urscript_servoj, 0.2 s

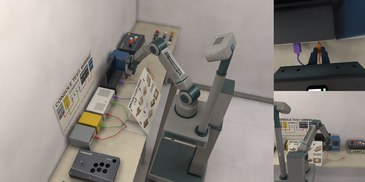R joints 23 45 -6 99 41 22 -66, 613 -246 55, 35 2 -94, 6 -100 0, 11. Torso joints 595. Base. Camera 28 1195 1505, 22 -66 -72, -94 -33 1
servoj([0.4006, 0.7935, -0.1085, 1.7249, 0.7116, 0.3925, -1.1548])
rq_move(230)
set_torso([0.595])
set_base([0.000, 0.000, 0.0000])

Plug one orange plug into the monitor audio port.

servoj([0.4011, 0.7982, -0.1061, 1.7158, 0.7129, 0.3918, -1.1550])
rq_move(243)
set_base([0.000, 0.000, 0.0001])
